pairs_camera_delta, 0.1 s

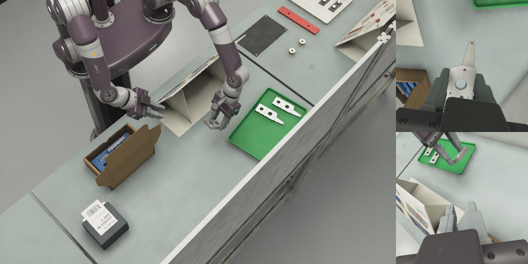R -135 -70 1512, 71 27 66, -2 93 -36, 22. L 76 -37 1611, -26 67 70, 64 66 -39, 41. Base. Camera 1578, 4 -49 -87

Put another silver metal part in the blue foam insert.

R: position x=+13 y=+7 z=-19 rotation rx=+2.9 ry=+7.1 rz=+2.5 | L: position x=-23 y=+0 z=-19 rotation rx=-0.2 ry=-9.2 rz=-4.0 grip=-11 | base forward=+0 left=+0 turn_left=+0.0
